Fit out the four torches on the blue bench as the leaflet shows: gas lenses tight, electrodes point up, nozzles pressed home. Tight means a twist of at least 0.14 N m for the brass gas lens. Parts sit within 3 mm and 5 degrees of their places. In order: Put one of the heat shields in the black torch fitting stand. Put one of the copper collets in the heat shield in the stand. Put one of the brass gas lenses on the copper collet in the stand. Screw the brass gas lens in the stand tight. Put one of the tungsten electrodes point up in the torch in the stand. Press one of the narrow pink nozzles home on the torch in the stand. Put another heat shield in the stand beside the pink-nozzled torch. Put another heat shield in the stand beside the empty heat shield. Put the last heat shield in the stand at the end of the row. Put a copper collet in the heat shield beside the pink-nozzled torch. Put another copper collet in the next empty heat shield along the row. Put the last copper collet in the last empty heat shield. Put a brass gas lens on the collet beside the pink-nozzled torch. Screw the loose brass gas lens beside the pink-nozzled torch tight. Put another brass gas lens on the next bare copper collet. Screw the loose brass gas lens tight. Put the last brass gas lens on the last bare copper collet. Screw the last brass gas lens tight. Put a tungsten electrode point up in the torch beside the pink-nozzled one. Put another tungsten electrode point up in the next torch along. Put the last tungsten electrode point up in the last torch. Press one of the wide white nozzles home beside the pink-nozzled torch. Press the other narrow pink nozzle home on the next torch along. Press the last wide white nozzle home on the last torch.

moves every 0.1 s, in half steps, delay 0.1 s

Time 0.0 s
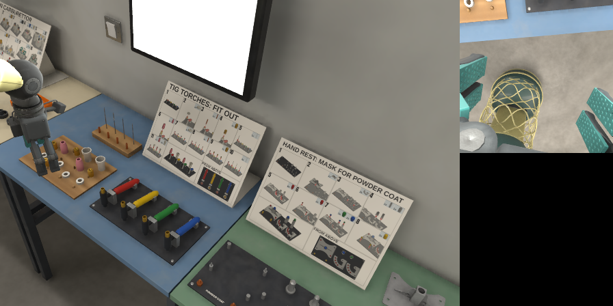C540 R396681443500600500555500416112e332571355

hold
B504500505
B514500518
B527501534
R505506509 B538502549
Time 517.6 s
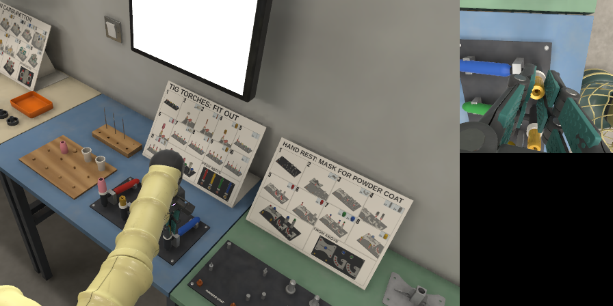C540 R477727430500600499419500442014e455659313

hold
hold
R498498501500500500514
R498498501500500500510
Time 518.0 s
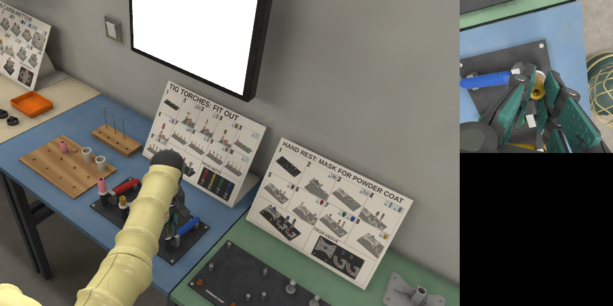C540 R477727430500600499409500458014e455658313

hold
hold
hold
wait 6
R498500501500494500500
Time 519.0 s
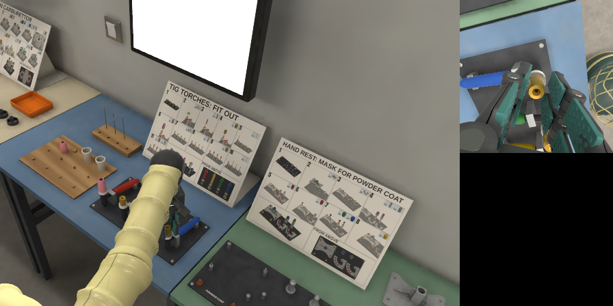C540 R477727430500600499409500458024e455658313

R498500501500472500500
R498498501500450500500
R500498500500440500500
R500498500500440500500
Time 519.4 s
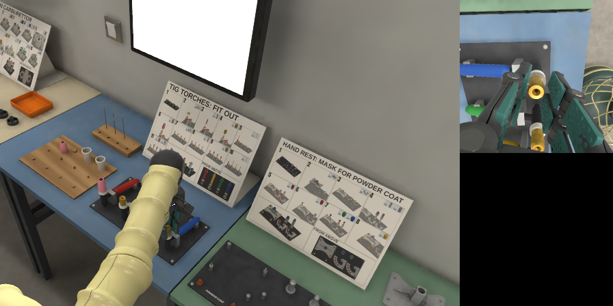C540 R477727430500600499423500436024e455659313

R498498501499440498500
R498498501499440498500
R498500501500440500500
R500500500500438500500
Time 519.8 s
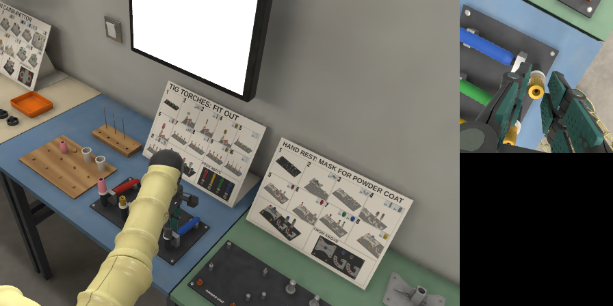C540 R477727430501600499461500408024e455660313

R500500500500440500500
R499498503500440500500
R499498503500440500500
R498498501500440500500
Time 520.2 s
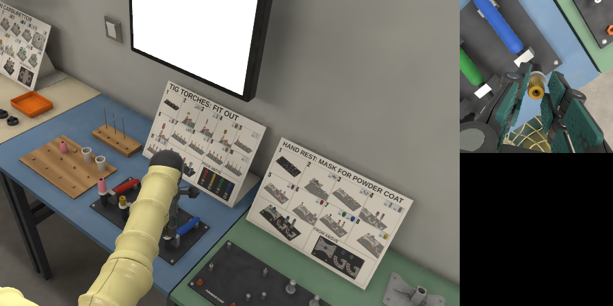C540 R477727430501600500506500400024e455661312

R497500499500440500500
R498500501500440500500
R498500501499440498500
R498498501499440498500
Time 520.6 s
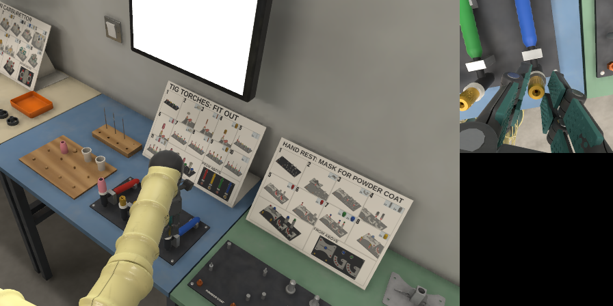C540 R477727430501600500550500413024e456663312

R498498501500440500500
R498498501500440500500
R500500500500440500500
R500500500500440500500
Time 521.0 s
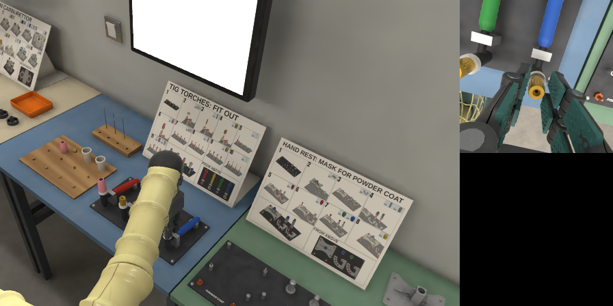C540 R477727430501600501584500445024e456664312

R498498501500440500500
R498498501499440498500
R498500501499438498500
R498500501500438500500
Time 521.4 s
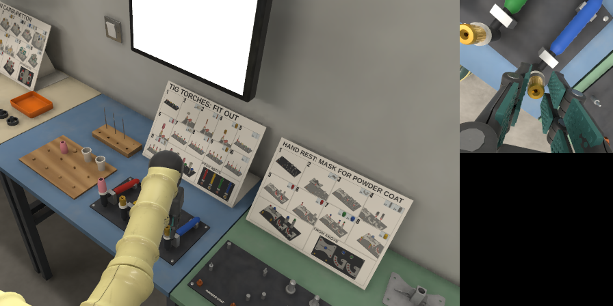C540 R477727430501600501599499488024e456665311

R498500501498440501500
R498498501500440500500
R498498501500446500500
R497500499500468500500
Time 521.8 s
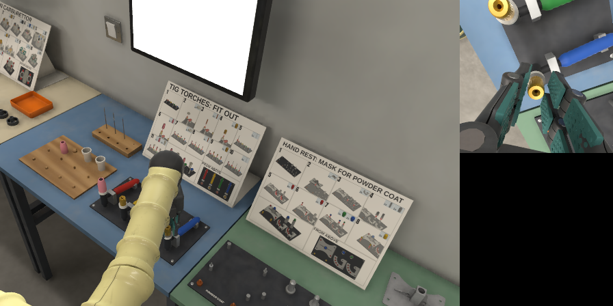C540 R477727430500600501594499534024e456666311

hold
hold
R498498501500500500500
R501498502
hold
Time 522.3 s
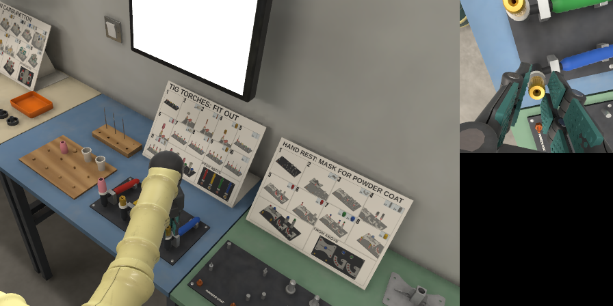C540 R477727430500600501591499542024e456666311

hold
R498498501500500500476
hold
hold
